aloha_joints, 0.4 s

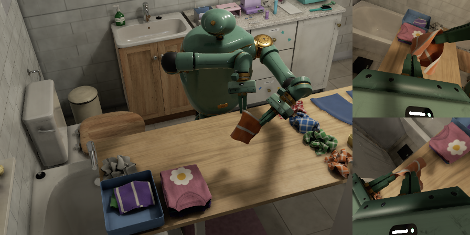R joints 135 17 -100 95 116 -108 138, 586 -75 321, 60 -18 -78, -43 -90 -12, 2. L joints 84 6 -29 66 114 -106 -6, 638 -13 284, 9 -83 -56, -99 -11 0, 3. Torso joints 240. Base. Camera 1690 -587 1243, -77 16 -62, 26 96 -7
[1.459, 0.110, -0.501, 1.149, 1.985, -1.850, -0.110, 0.03, 2.356, 0.305, -1.752, 1.659, 2.031, -1.883, 2.403, 0.02, 0.240, 0.000, 0.000, 0.000]

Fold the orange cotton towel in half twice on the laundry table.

[1.430, 0.112, -0.509, 1.192, 1.968, -1.834, -0.098, 0.04, 2.355, 0.294, -1.747, 1.569, 2.148, -1.895, 2.399, 0.04, 0.240, 0.000, 0.000, 0.000]
